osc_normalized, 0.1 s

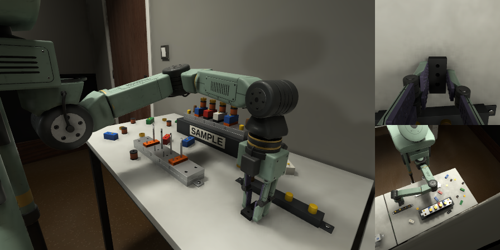R 514 -365 870, 0 0 -100, 10 100 0, 25. Base. Camera 170 -522 1175, 63 71 -32, 75 -66 1

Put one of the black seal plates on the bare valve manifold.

[0.001, 0.012, 0.034, 0.000, 0.000, 0.000, 0.78, 0.000, 0.000, 0.000]
